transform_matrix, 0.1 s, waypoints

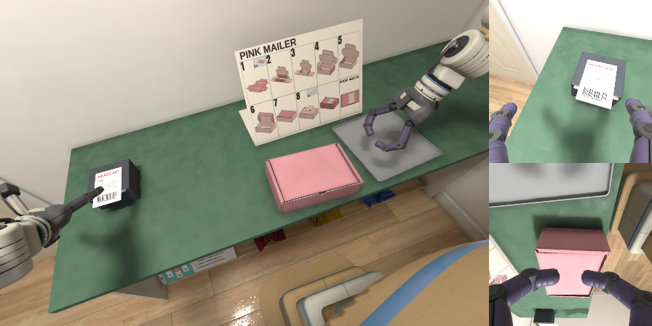R 396 -154 141, 2 47 -88, -100 5 0, 22, tips 0 -20 130, 0 19 131. L 440 595 174, 67 23 -71, 33 -95 0, 126, tips 0 74 146, 0 -73 146. Base. Camera 128 240 610, 55 -11 -83, -30 -95 -7
right matrix: -0.049 -0.999 0.022 0.396 -0.882 0.053 0.468 -0.154 -0.469 0.003 -0.883 0.141; gripper: 0.022; thumb: 0.000 -0.020 0.130; index: 0.000 0.019 0.131
left matrix: 0.667 0.326 0.670 0.440 0.233 -0.945 0.228 0.595 0.707 0.004 -0.707 0.174; gripper: 0.126; thumb: 0.000 0.074 0.146; index: 0.000 -0.073 0.146
base: 0.000 0.000 0.000

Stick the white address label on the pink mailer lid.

right matrix: -0.044 -0.999 0.031 0.395 -0.884 0.054 0.465 -0.154 -0.466 -0.007 -0.885 0.141; gripper: 0.023; thumb: 0.000 -0.019 0.129; index: 0.000 0.019 0.130
left matrix: 0.347 0.345 0.872 0.438 0.705 -0.709 0.000 0.582 0.618 0.615 -0.489 0.139; gripper: 0.098; thumb: 0.000 0.057 0.147; index: 0.000 -0.053 0.147
base: 0.000 -0.001 0.000
